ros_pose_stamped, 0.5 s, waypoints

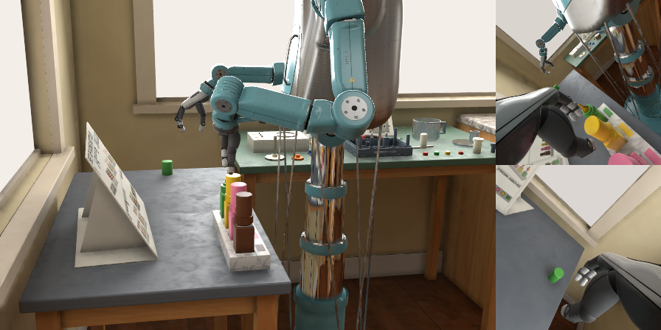R 444 -379 165, 0 0 -100, 99 11 0, 50, tips 15 14 125, 21 79 126, 4 79 126. L 282 266 203, 1 -2 -100, -11 99 -2, 49, tips 15 -15 124, 21 -79 126, 4 -79 125. Base. Camera 233 1664 588, 0 -96 -26, -100 -1 1
right_pose: {position: {x: 0.4435, y: -0.3794, z: 0.1653}, orientation: {x: -0.668, y: -0.744, z: 0.001, w: 0.002}}
right_gripper: {position: 0.0500}
right_thumb: {thumb_x: 0.0149, thumb_y: 0.0142, thumb_z: 0.1246}
right_index: {index_x: 0.0212, index_y: 0.0795, index_z: 0.1257}
right_middle: {middle_x: 0.0044, middle_y: 0.0789, middle_z: 0.1255}
left_pose: {position: {x: 0.2822, y: 0.2661, z: 0.2030}, orientation: {x: -0.057, y: 0.998, z: -0.008, w: 0.004}}
left_gripper: {position: 0.0489}
left_thumb: {thumb_x: 0.0154, thumb_y: -0.0150, thumb_z: 0.1242}
left_index: {index_x: 0.0210, index_y: -0.0786, index_z: 0.1256}
left_middle: {middle_x: 0.0041, middle_y: -0.0791, middle_z: 0.1254}
base: {forward: 0.0000, left: 0.0000, turn_left: 0.000}

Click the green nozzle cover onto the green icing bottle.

right_pose: {position: {x: 0.5204, y: -0.3411, z: 0.0951}, orientation: {x: -0.749, y: -0.662, z: 0.001, w: -0.001}}
right_thumb: {thumb_x: 0.0146, thumb_y: 0.0139, thumb_z: 0.1245}
right_index: {index_x: 0.0212, index_y: 0.0797, index_z: 0.1257}
right_middle: {middle_x: 0.0044, middle_y: 0.0790, middle_z: 0.1255}
left_pose: {position: {x: 0.3527, y: 0.3076, z: 0.2490}, orientation: {x: -0.333, y: 0.943, z: -0.002, w: 0.001}}
left_gripper: {position: 0.0495}
left_thumb: {thumb_x: 0.0155, thumb_y: -0.0141, thumb_z: 0.1242}
left_index: {index_x: 0.0209, index_y: -0.0786, index_z: 0.1256}
left_middle: {middle_x: 0.0041, middle_y: -0.0798, middle_z: 0.1254}
